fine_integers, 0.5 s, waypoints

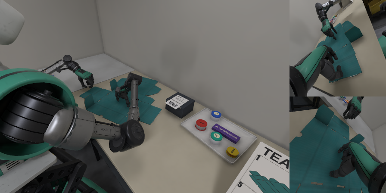R 533 -47 16, 1 1 -100, 18 98 1, 52, tips 14 -1 124, 15 89 125, 6 44 73, -10 41 65, -21 40 58. L 516 224 44, 2 -18 -98, -13 98 -18, 12, tips 17 -27 107, 18 -65 108, 6 -43 74, -10 -40 66, -21 -39 60. Base. Camera -36 -558 576, 70 43 -57, 51 -86 -2
53282,-4731,1637,2759,31176,136,5209,1408,-89,12410,1466,8883,12526,603,4357,7279,-1007,4066,6458,-2099,3976,5830,51630,22444,4430,-2067,31166,-2803,1218,1708,-2684,10672,1752,-6461,10770,634,-4342,7424,-983,-4026,6629,-2096,-3918,5962,0,0,0

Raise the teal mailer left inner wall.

53150,-4883,-96,2815,31313,-96,4957,1460,333,12444,1512,9019,12566,604,4358,7290,-1018,4068,6453,-2060,3976,5844,53877,26306,1411,-1205,31184,-2811,972,1764,-2948,10591,1751,-6561,10776,635,-4340,7487,-980,-4021,6657,-2116,-3815,5969,2,3,2
